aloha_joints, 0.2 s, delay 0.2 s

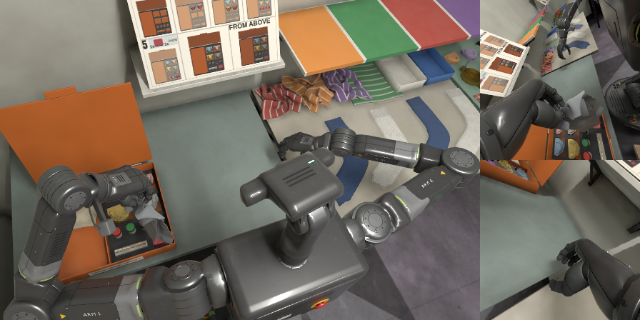R joints 100 83 -107 135 -110 40 -161, 374 -227 900, 8 7 -99, 75 65 11, 45, tips 15 17 125, 21 77 125, 4 77 125, -13 78 122, -28 79 109. L joints 55 73 1 126 126 -100 -8, 267 276 1125, 2 -4 -100, -36 93 -4, 0, tips 16 -42 121, 21 -57 124, 4 -54 124, -12 -52 122, -28 -54 109. Torso joints 251. Base. Camera -114 215 1901, 46 -23 -86, -34 -94 7
[0.958, 1.274, 0.026, 2.191, 2.193, -1.738, -0.147, 0.00, 0.016, -0.042, 0.121, 0.021, -0.057, 0.124, 0.004, -0.054, 0.124, -0.012, -0.052, 0.122, -0.028, -0.054, 0.109, 1.748, 1.444, -1.863, 2.357, -1.926, 0.696, -2.814, 0.47, 0.015, 0.017, 0.125, 0.021, 0.077, 0.125, 0.004, 0.077, 0.125, -0.013, 0.078, 0.122, -0.028, 0.079, 0.109, 0.251, 0.000, 0.000, 0.000]

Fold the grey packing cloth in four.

[1.273, 1.036, -0.330, 2.151, 2.032, -1.748, -0.053, 0.00, 0.017, -0.052, 0.118, 0.021, -0.050, 0.122, 0.004, -0.052, 0.123, -0.012, -0.052, 0.122, -0.028, -0.054, 0.109, 1.752, 1.447, -1.860, 2.360, -1.921, 0.700, -2.816, 0.47, 0.015, 0.017, 0.125, 0.021, 0.077, 0.125, 0.004, 0.077, 0.125, -0.013, 0.078, 0.122, -0.027, 0.079, 0.109, 0.250, 0.000, 0.000, 0.000]
